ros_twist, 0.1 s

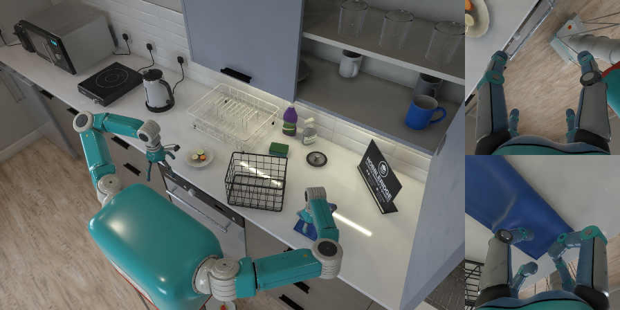R 516 -322 43, 1 0 -100, -100 -1 -1, 43, tips 0 -27 121, 19 0 91, 0 30 123, -19 0 91. L 271 277 244, 0 0 -100, 0 -100 0, 126, tips 0 73 123, 73 0 123, 0 -73 123, -73 0 123. Camera -227 -597 1326, 50 46 -74, 62 -78 -6

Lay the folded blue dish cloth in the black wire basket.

right_twist: {linear: {x: 0.006, y: -0.004, z: -0.054}, angular: {x: 0.00, y: 0.00, z: 0.00}}
right_gripper: {position: 0.043}
right_thumb: {thumb_x: 0.000, thumb_y: 0.000, thumb_z: 0.000}
right_index: {index_x: 0.000, index_y: 0.000, index_z: 0.000}
right_middle: {middle_x: 0.000, middle_y: 0.000, middle_z: 0.000}
right_ring: {ring_x: 0.000, ring_y: 0.000, ring_z: 0.000}
left_twist: {linear: {x: 0.000, y: 0.000, z: 0.000}, angular: {x: 0.00, y: 0.00, z: 0.00}}
left_gripper: {position: 0.126}
left_thumb: {thumb_x: 0.000, thumb_y: 0.000, thumb_z: 0.000}
left_index: {index_x: 0.000, index_y: 0.000, index_z: 0.000}
left_middle: {middle_x: 0.000, middle_y: 0.000, middle_z: 0.000}
left_ring: {ring_x: 0.000, ring_y: 0.000, ring_z: 0.000}
